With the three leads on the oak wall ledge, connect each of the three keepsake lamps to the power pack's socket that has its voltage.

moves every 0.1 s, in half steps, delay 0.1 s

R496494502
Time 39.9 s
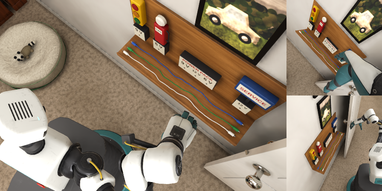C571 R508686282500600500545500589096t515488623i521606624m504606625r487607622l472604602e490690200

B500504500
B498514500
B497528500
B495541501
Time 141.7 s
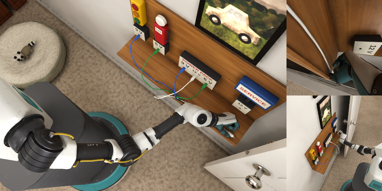C571 R575772298544569443579500561012t514528625i515566625m506544574r490540566l479539559e464736276

hold
R496500499
Rt502499499
hold
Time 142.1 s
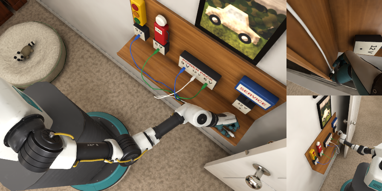C571 R575773298544569443579500561012t514528625i515566625m506544574r490540566l479539559e464736276

hold
Rt502499500
Ri501499500
Rt501502500i501496499m500500498r500500498l500500499
R496498499m500500497r500500497l500500498
R496498499m500500497l500500497
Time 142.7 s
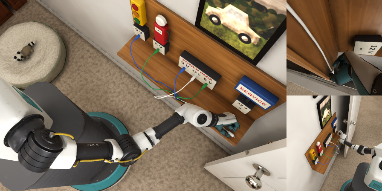C571 R576773298544569443579499561012t515528624i515565625m506544573r490541565l479539559e464736276

Rt501502500m500500497r499500497
Rm500500497l500501498
Rr500501498
Rt501502500r500501499
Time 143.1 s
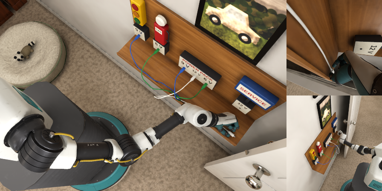C571 R576773298544569443579500561009t515529624i516563624m507544570r490540562l479539556e464736276

Ri500498500
R496496499
R496494499t501502500
R497486497i500498500
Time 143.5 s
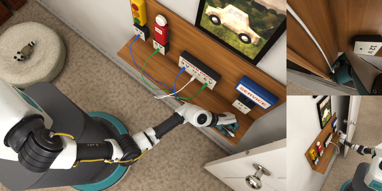C571 R575773298544569443579500561008t515530624i516562625m507544569r490541561l478540555e464736276

R495476495t500502500
R488472489505494495500t500502500i500498500
R477478476511486488500i500498500
R500500502498502502500t500503501i500498501m500500506r500499505l501499504
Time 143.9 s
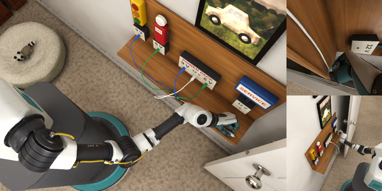C571 R575770297545569444579498562005t515532624i516560625m507544568r490541561l478540555e463736273

Ri500498501
Rt500503500i501497500
R499500504t500505500i501495500l500500501
Rt500505500i501495500
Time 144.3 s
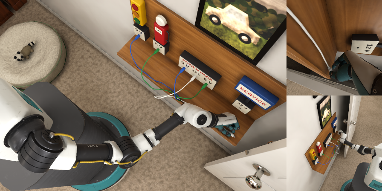C571 R575771297544569443579500561000t515535624i516557625m507544574r490540566l479539559e464736274

R496494499t500492500i499507500
R489490504t500488500i499511500
R482486508i498512499
R474480515t500495500i499506500
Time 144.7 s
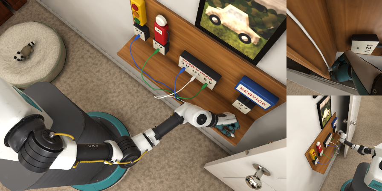C571 R574770298544569443579500561009t515529625i516563626m507544574r490540566l479539559e463737274

R472478516t500500499
R477482513t500501500
R484486509
R491492504502502500500
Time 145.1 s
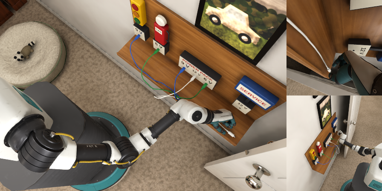C571 R570767300545569443579500561013t515527624i515567626m507544574r490540566l479539559e461738274

hold
R498496500500500500500
hold
hold
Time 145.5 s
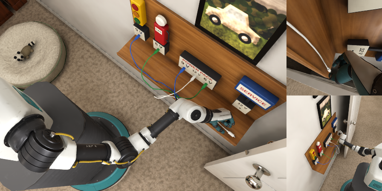C571 R569767301544570443579499561013t515527625i515567626m507544574r490540566l479539559e461738274

R507498495500492500500
R517502489500484500500
R524508485500480500500
R524514483500480500500
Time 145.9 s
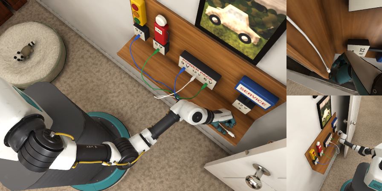C571 R571767300547569445576500565013t515527625i515567626m507544574r490540566l479539559e462738272

R517516487
R507516495500494500500
R500512500
R498508502
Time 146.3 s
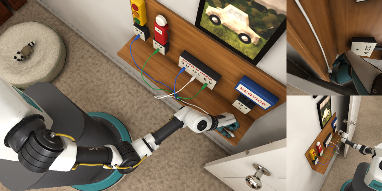C571 R575771298551570450570500572013t515527625i515567626m507544574r490540566l479539559e463737269

R498506500
R498504500
hold
Ri500499500
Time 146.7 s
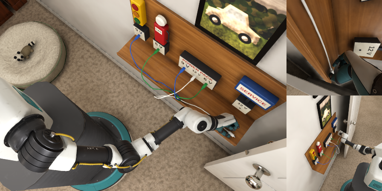C571 R575773298552569450570500572013t514527625i515567626m507544574r490540566l479539559e463737270

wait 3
Rt501506500i501494500
hold
Ri501493500
Rt501506500i501492500
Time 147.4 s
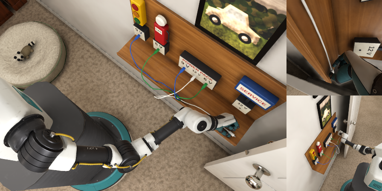C571 R576773298552569450569500572007t515532625i515563626m507544574r490540566l479539559e463737270

Rt500505500i501492500
Rt500505500i501491499
R497498497t500502499i501493498
R497496497t501505498i502491497m500500498r500500499l500500499
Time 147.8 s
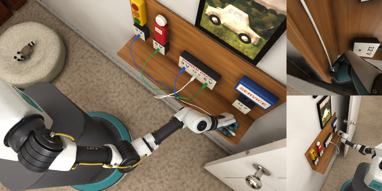C571 R576772298552569450569499572002t515535625i515559627m507544574r490540566l479539559e463737270

R497492497m500500497r500500497l500500498
R495484497i501494498l501500497
R493476494502500498500m500500497r500500497
R485474484508498492500
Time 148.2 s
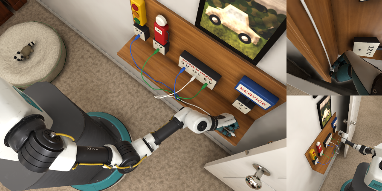C571 R575771297552570450570500572002t515534625i516558626m507544572r490540563l479539557e463737268

R475480474515496487500m500500497r500501498l500501499
R470490469518494482500
R471498473520494482500
R481506484513496487500
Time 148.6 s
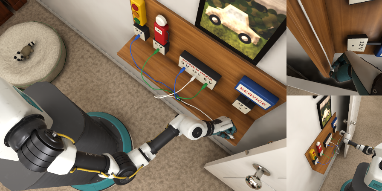C571 R572768293558569457567488573002t515534625i516558626m507544569r490541561l479540556e459738257

R493508494508498493500
hold
hold
hold
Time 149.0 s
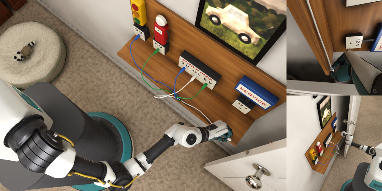C571 R570770292563568463565479573002t515534625i516558626m507544568r490541561l479540556e456739251

hold
R498500502
R498502502t500505499l500500499
R498504502i500495499m500500501
Rt500504499r500500501l500500501
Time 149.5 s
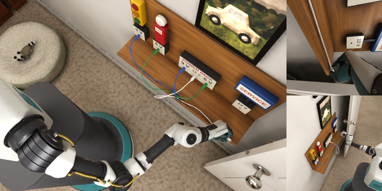C571 R570771292563568463565479573002t515534625i516558626m507544568r490541561l479540556e456739251

R500502502i501496499m500500502
hold
R500502500r500500501
Rt502503499m500500501l501500501
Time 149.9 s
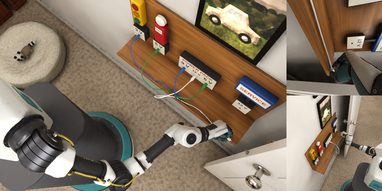C571 R570772292563568463565479573002t514534625i516558626m507544570r490541562l478540556e456739252

R498500500r500500501
hold
hold
R498496500t503508498i501493498
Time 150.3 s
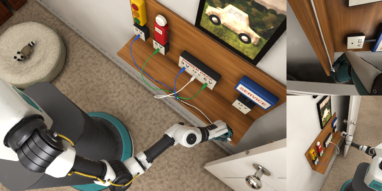C571 R570772292563568463565479573002t514534624i516558626m507544571r490541563l479540557e456739252

R498494500t503512496i501489496m500500498r500500498l500500498
R498488500t503514496i502487495m500500497r500500497
R496480499t502510497i501490497l500500498
R494468499496494499500t501506498i501493498m500500497r500500497l500500498
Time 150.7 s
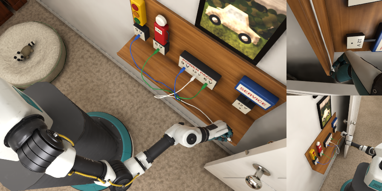C571 R570771292563568463565479573001t515535624i516557626m507544569r490541561l479540556e456739252

R492460500492486498500m500500497r500501498l500501498
R490458506484470498500m500500498
R490462510478458499500t501507499i501493498
R488470510473452500500
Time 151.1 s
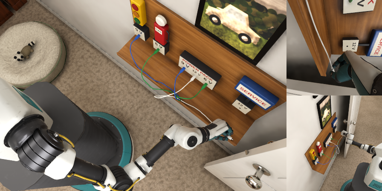C571 R569764292568565467554485583002t516534624i516558626m507544566r490542559l478541553e457737247

R490472510473450500500t501509498i501492498
R490472510473450500500t501510497i501491497
R490472510473450500500t501511497i502489497m500500498r499501499l500500499
R490472510473450500500i502488496r499501498l500501498
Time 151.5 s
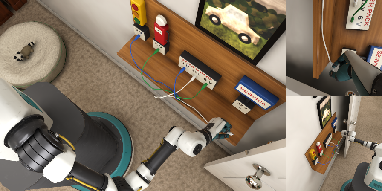C571 R568759295578560481522502597001t516535625i516558626m507544566r490542559l478541553e460730237

R490472510473450500500t501512496i502487495m500501498
R492474510473450500500t501513496i502486495m500501498r500501498
R492474510473450500500
R493474513473452500500
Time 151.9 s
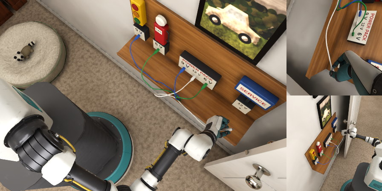C571 R566754297582558497489521597001t516535625i516557626m507545563r490543557l478542551e466721230

R497476514475454501500
R501480515475456501500
R504480517475456501500
R509482523477460501500
